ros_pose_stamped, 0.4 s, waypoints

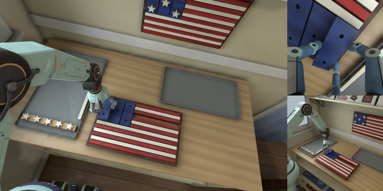R 471 -149 889, -6 -16 -98, 6 98 -17, 59, tips 0 -41 147, 29 20 146, -29 21 146. Base. Camera 160 -308 1647, 47 -3 -88, 14 -99 10
pose: {position: {x: 0.4712, y: -0.1489, z: 0.8886}, orientation: {x: -0.030, y: -0.996, z: 0.083, w: 0.028}}
gripper: {position: 0.0589}
thumb: {thumb_x: 0.0000, thumb_y: -0.0411, thumb_z: 0.1471}
index: {index_x: 0.0291, index_y: 0.0204, index_z: 0.1457}
middle: {middle_x: -0.0291, middle_y: 0.0207, middle_z: 0.1458}
base: {forward: 0.0000, left: 0.0000, turn_left: 0.000}

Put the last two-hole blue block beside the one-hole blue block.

pose: {position: {x: 0.4717, y: -0.1487, z: 0.8867}, orientation: {x: -0.031, y: -0.996, z: 0.084, w: 0.029}}
gripper: {position: 0.0455}
thumb: {thumb_x: 0.0000, thumb_y: -0.0362, thumb_z: 0.1461}
index: {index_x: 0.0315, index_y: 0.0186, index_z: 0.1460}
middle: {middle_x: -0.0315, middle_y: 0.0189, middle_z: 0.1461}
base: {forward: 0.0001, left: 0.0001, turn_left: 0.000}
